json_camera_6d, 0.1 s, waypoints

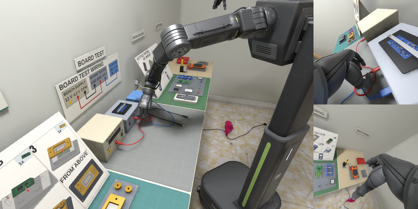R 407 -629 1177, 1 85 52, -46 -46 76, 81, tips 13 -10 103, 18 89 104, 3 89 105, -11 90 102, -24 88 86. L -84 56 933, -17 82 54, 20 -51 84, 14, tips 14 -21 91, 14 -58 91, 5 -36 62, -8 -34 55, -18 -33 50. Base. Camera 596, -1 -85 -52
{"right": {"position": [0.407, -0.629, 1.177], "rotation": [-0.886, 0.248, -0.393, -0.464, -0.456, 0.759], "gripper": 0.081, "thumb": [0.013, -0.010, 0.103], "index": [0.018, 0.089, 0.104], "middle": [0.003, 0.089, 0.105], "ring": [-0.011, 0.090, 0.102], "little": [-0.024, 0.088, 0.086]}, "left": {"position": [-0.084, 0.056, 0.933], "rotation": [-0.965, -0.252, 0.074, 0.198, -0.512, 0.836], "gripper": 0.014, "thumb": [0.014, -0.021, 0.091], "index": [0.014, -0.058, 0.091], "middle": [0.005, -0.036, 0.062], "ring": [-0.008, -0.034, 0.055], "little": [-0.018, -0.033, 0.050]}, "base": [0.000, 0.000, 0.000]}

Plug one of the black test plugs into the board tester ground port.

{"right": {"position": [0.408, -0.629, 1.178], "rotation": [-0.886, 0.247, -0.393, -0.464, -0.457, 0.759], "gripper": 0.081, "thumb": [0.013, -0.010, 0.103], "index": [0.018, 0.089, 0.104], "middle": [0.003, 0.089, 0.105], "ring": [-0.011, 0.090, 0.102], "little": [-0.024, 0.088, 0.086]}, "left": {"position": [-0.054, 0.043, 0.925], "rotation": [-0.962, -0.043, -0.269, -0.211, -0.509, 0.834], "gripper": 0.014, "thumb": [0.014, -0.020, 0.090], "index": [0.014, -0.059, 0.091], "middle": [0.005, -0.036, 0.062], "ring": [-0.008, -0.034, 0.055], "little": [-0.017, -0.033, 0.050]}, "base": [0.000, 0.000, 0.000]}
